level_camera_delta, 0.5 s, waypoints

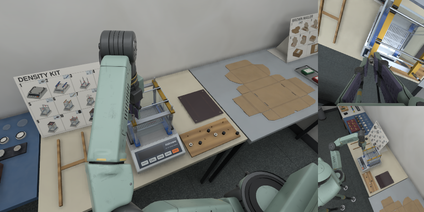R -85 441 340, 0 100 0, 68 0 73, 12. Base. Camera 1542, 1 76 65, 100 -1 0

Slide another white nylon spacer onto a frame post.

R500509500500500500488 B500500500
